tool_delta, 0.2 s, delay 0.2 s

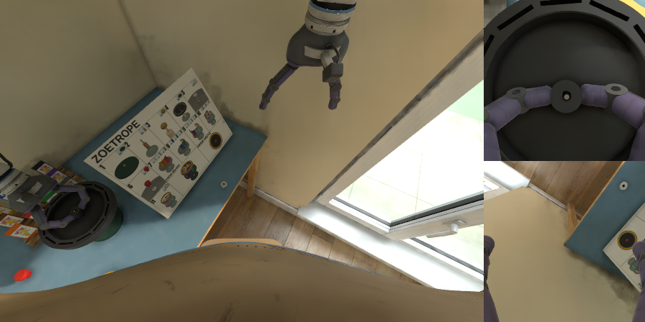R 120 285 306, 0 100 0, -100 0 0, 126, tips 0 -74 146, 0 74 147. L -456 540 143, 44 88 -20, -44 1 -90, 19, tips 0 19 129, 0 -16 130. Base. Camera 1389, 0 86 50, 100 0 0

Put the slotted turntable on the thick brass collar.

R500500500 L493499512500500500502t500502500i500498500 B500500500
